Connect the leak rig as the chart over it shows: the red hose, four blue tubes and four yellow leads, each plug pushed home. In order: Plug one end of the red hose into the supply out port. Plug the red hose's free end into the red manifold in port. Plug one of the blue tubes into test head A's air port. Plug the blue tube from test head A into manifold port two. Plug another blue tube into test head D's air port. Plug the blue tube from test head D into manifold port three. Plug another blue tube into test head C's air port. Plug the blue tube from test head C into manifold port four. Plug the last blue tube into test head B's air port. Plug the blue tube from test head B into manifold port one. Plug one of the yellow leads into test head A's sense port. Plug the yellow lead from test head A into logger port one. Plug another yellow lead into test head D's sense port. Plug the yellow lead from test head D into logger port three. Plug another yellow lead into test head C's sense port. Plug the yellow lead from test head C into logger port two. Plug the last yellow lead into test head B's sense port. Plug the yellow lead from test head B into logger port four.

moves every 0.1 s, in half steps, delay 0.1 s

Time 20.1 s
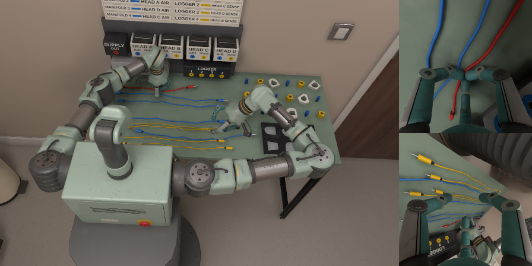C558 R530757421446584501416446504059t500463646i532519647m468519647e598711360 L464792493501600507417497556003t500508633i510494632m492496634e417728436

Lt500494499m502501499
Lt500496497i496502498m505503496
Lt500495496i493504496m507505494
hold
L497498494
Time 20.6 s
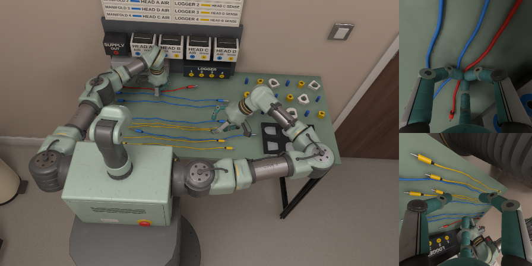C558 R530757422446584501416446504059t500463646i532519647m468519647e598711360 L464792493501600507417497556002t500506634i510494633m493496634e417728436

L497478490500502500500
L496454482500508500500
L497426472502518500500
L496410462502526500500
L493402456504534500500e453454511
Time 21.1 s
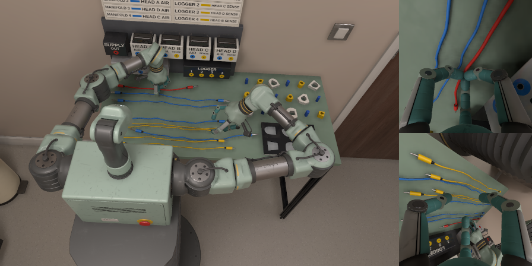C558 R530757422446584501416446504059t500463646i532519647m468519647e598711360 L464784490501600507421496561001t500506634i510494633m493496634e413725437

L493398454504540500500
L493396452504546500500
L495392452502548500500
L497390452502546500500
L499390452502546500500
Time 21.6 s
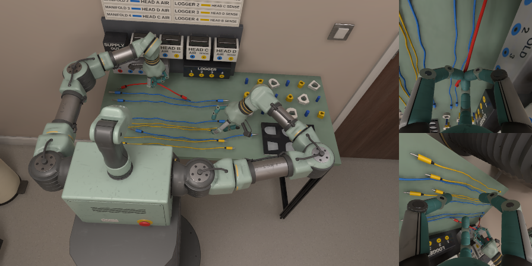C558 R530757422446584501416446504059t500463646i532519647m468519647e598711360 L463762481504599510444494583001t500506634i510494633m493497634e402713439

L499396454502546500500
L497406454502546500500
L495424456504546500500
L494444458504546500500
L492464463504546500500
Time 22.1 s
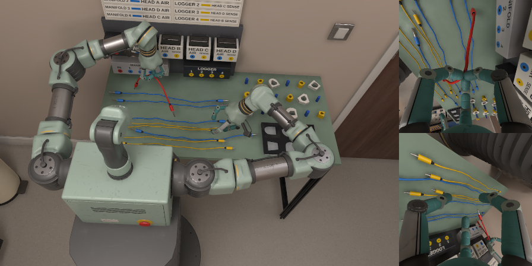C558 R530757422446584501416446504059t500463646i532519647m468519647e598711360 L464742472508599511476492597001t500506634i510494633m494497634e396698438

L493480469502546500500
L493488471502546500500e486500500
L493492471502548500500
L495492468504548500500
L493492469504546500500
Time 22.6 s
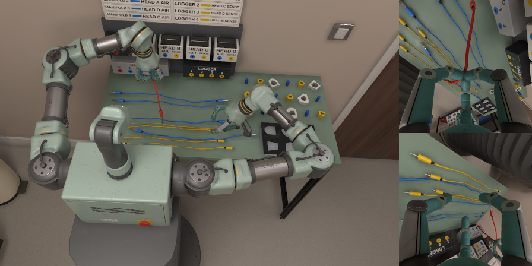C558 R530757422446584501416446504059t500463646i532519647m468519647e598711360 L463738465511599509512489599001t500506634i510494633m494497634e391695437

L493492471504546500500
L493494471504546500500
L493496473504546500500
L493496473504546500500
L495496470502546500500
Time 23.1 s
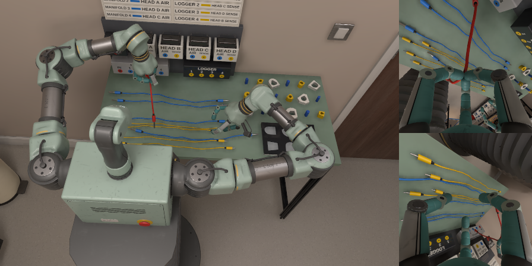C558 R530757422446584501416446504059t500463646i532519647m468519647e598711360 L462738460514599508542486590001t500506634i510493633m494497634e387694436

L495496470504546500500
L495496470504546500500
L493496473504546500500
L493496473504546500500
L493496473504546500500
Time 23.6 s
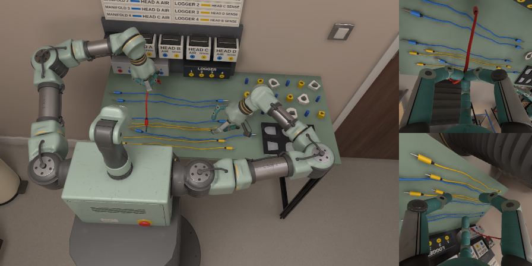C558 R530757422446584501416446504059t500463646i532519647m468519647e598711360 L461737453517598505573484567001t500506634i510493633m494497634e384694436

L493494473504546500500
L493494473504546500500
L493494473504546500500
R494498503500502500500 L493496473502546500500
R478506522501512506500 L493500473502544500500e496506500
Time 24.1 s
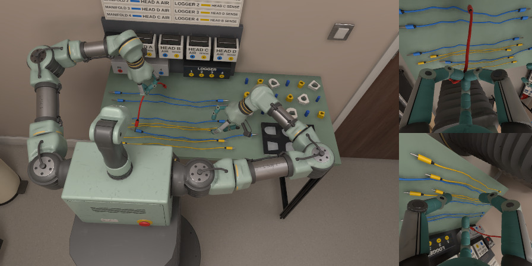C558 R530757422446584501416446504059t500463646i532519647m468519647e598711360 L461737447518598502591482537001t500506634i510493633m493497634e381692435

R461516544503524512500 L495504474502538500500
R448524562504532516500 L496512478502530500500
R445526568506536517500 L496520484502522500500
R443528570506536517500 L497532490
R441528571506536517500 L497540494500506500500
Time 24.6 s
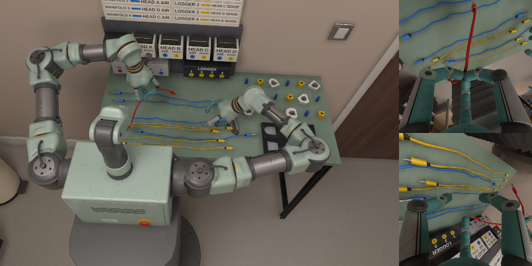C558 R521762433439578514424438518059t500463646i532519647m468519647e597712366 L460739443518598499597482513001t500506634i510493633m493497634e380694435

R441526573506536517500e482510558 L498544496
R443524570506536515500 L496544498
R461514550505526512500 L496530498
R478506524 L496514498502500498500
hold
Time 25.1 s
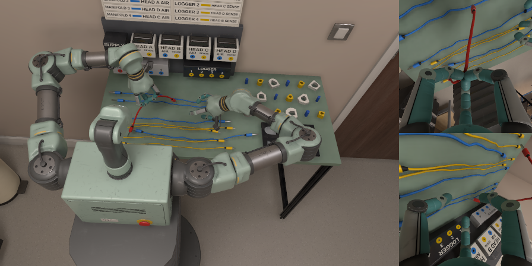C558 R511767448436571531437429533059t500463646i532519647m468519647e594715377 L460748443518598499598482512001t500506634i510493633m493497634e379700436

hold
R498496496500500500500
hold
hold
hold
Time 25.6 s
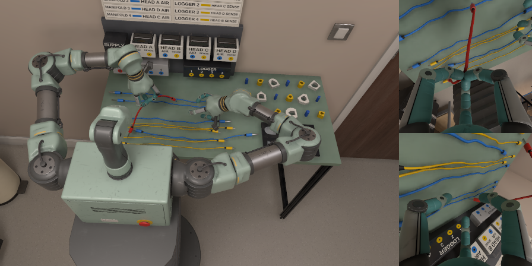C558 R510767448436570531438429533059t500463646i532519647m468519647e593715377 L460748443519598499598481512001t500506634i510493633m493497634e379700436

hold
hold
hold
hold
hold
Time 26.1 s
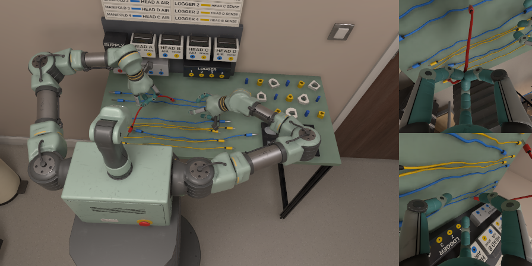C558 R510767448436570531438429533059t500463646i532519647m468519647e593715377 L460748443519598499598481512001t500506634i510493633m493497634e379701436

hold
hold
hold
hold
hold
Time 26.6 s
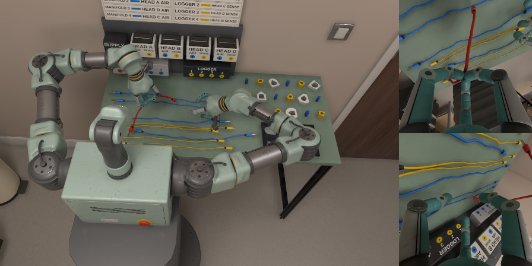C558 R510767448436570531438429533059t500463646i532519647m468519647e593715377 L460748443519598499598481512001t500506634i510493633m493497634e379700436

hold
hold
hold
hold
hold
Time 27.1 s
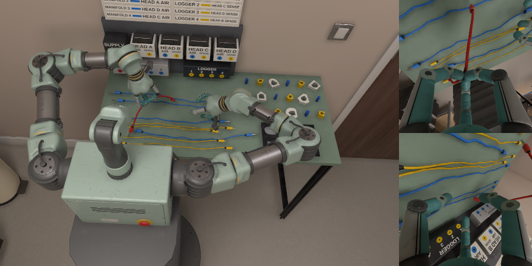C558 R510767448436570531438429533059t500463646i532519647m468519647e593715377 L460748443519598499598481512001t500506634i510493633m493497634e379700436

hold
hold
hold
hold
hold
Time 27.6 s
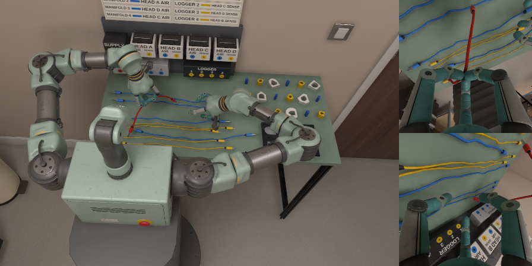C558 R510767448436570531438429533059t500463646i532519647m468519647e593715377 L460748443519598499598481512001t500506634i510493633m493497634e379700436

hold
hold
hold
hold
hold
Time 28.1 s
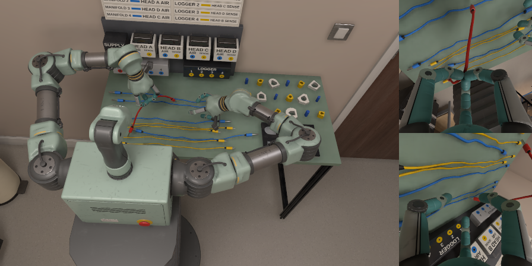C558 R510767448436570531438429533059t500463646i532519647m468519647e593715377 L460748443519598499598481512001t500506634i510493633m493497634e379700436

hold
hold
L498498498495500507500
L500498498489500511500
L500498498485500514500
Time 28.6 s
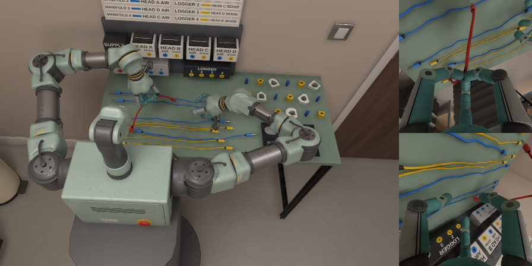C558 R510767448436570531438429533059t500463646i532519647m468519647e593715377 L460749443517598497598483512001t500506634i510493633m493497634e379700436

L500498498484500516500
L500496498484500516500
L500496498483500514500
L500496498489500509500
L498498498
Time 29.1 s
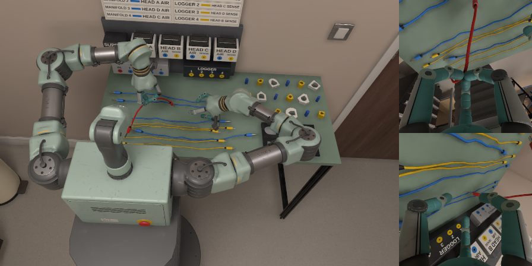C558 R510767448436570531438429533059t500463646i532519647m468519647e593715377 L460749443506599485599496513001t500506634i510493633m493497634e386697437

hold
hold
hold
hold
hold
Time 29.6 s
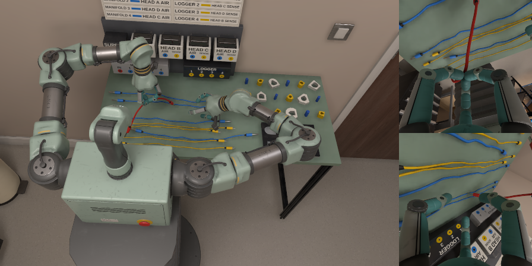C558 R510767448436570531438429533059t500463646i532519647m468519647e593715377 L460749443505599484599497513001t500506634i510493633m493497634e388696437

hold
hold
R498498498
hold
hold
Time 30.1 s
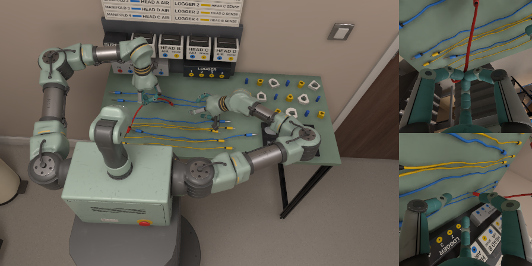C558 R510767448436570531438429533059t500463646i532519647m468519647e593715377 L460749443505599484599497513001t500506634i510493633m493497634e388696437

hold
hold
hold
R477506513507494487500t500504500i496498500m504498500
R457514527514490476500i496497500m504497500
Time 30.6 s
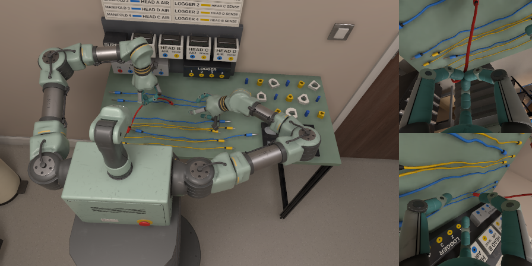C558 R510768448436570532438429533059t500463646i532519647m468519647e593715377 L460749443505599484599497513001t500506634i510493633m493497634e388696437

R440522539519486468500t500504500i496497500m504497500
R436524543520486466500t500504500i496497500m504497500
R436524543520486464500t500504500i496498500m504498500
R436522539520486464500t500501500i497499499m503499499
R437522535519486468500t500506498i491495497m509495497
